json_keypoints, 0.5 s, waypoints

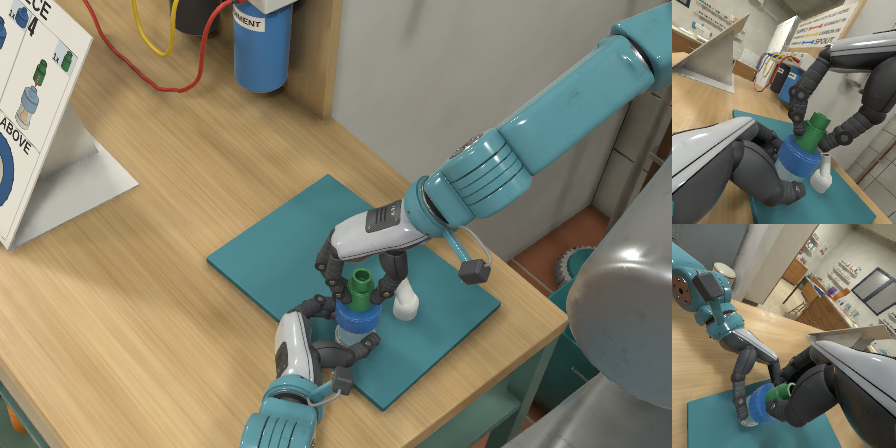R 449 -11 106, 0 0 -100, 71 71 0, 19, tips 16 28 124, 22 61 125, 4 65 125. L 452 -13 40, 0 -94 -34, -100 0 0, 35, tips 16 -20 125, 21 -69 125, 3 -71 126. Base. Camera -41 490 993, 49 -45 -74, -61 -79 8
{"right": {"points": [448.2, -10.7, 226.3, 434.6, -24.5, 106.3, 462.5, 3.3, 106.4], "thumb": [15.6, 28.2, 123.9], "index": [21.6, 60.5, 124.8], "middle": [3.6, 64.6, 125.3]}, "left": {"points": [451.6, 99.2, 80.9, 424.0, -13.5, 39.6, 479.4, -13.5, 39.7], "thumb": [15.7, -19.6, 124.7], "index": [21.4, -68.8, 125.1], "middle": [3.4, -71.2, 125.7]}, "base": [0.0, 0.0, 0.000]}

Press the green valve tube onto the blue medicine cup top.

{"right": {"points": [448.4, -11.1, 221.0, 440.0, -19.6, 100.9, 457.4, -2.3, 101.0], "thumb": [18.2, 56.8, 113.8], "index": [19.7, 44.7, 118.7], "middle": [4.2, 52.8, 120.2]}, "left": {"points": [452.1, 98.8, 79.7, 432.1, -13.8, 38.4, 472.0, -13.8, 38.4], "thumb": [15.9, -36.3, 121.7], "index": [21.4, -58.0, 122.7], "middle": [3.4, -66.3, 123.7]}, "base": [0.0, -0.1, 0.000]}
